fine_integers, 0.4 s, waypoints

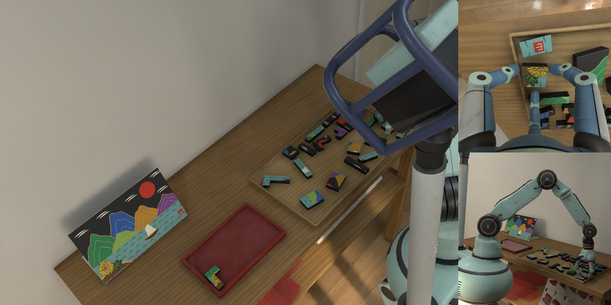R 342 -376 27, -1 -2 -100, 58 81 -2, 58, tips 0 -37 146, 32 19 147, -32 19 147. Base. Camera -226 748 1221, 56 -40 -73, -69 -71 -13
34240,-37642,2738,-9573,-29920,284,5777,0,-3682,14646,3185,1857,14717,-3185,1878,14692,0,0,0

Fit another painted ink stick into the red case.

34191,-37533,4224,-9646,-29909,40,5411,0,-3332,14608,3189,1867,14711,-3189,1889,14686,9,11,4
